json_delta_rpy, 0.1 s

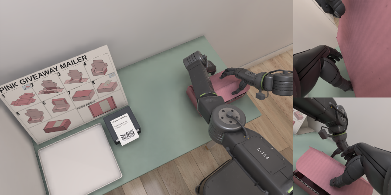R 496 -11 932, 21 34 -92, 98 -4 21, 65, tips 12 1 104, 18 78 106, 4 78 105, -10 78 102, -24 79 90. L 606 -13 834, 0 3 -100, 3 100 3, 71, tips 12 3 104, 18 -81 105, 3 -81 105, -10 -82 102, -23 -81 89. Base. Camera 333 494 1738, 34 -23 -91, -57 -82 0

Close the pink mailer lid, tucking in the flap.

{"right": {"position": {"x": 0.3, "y": -0.1, "z": -3.6}, "rotation": {"roll": -0.3, "pitch": -0.4, "yaw": -0.6}}}
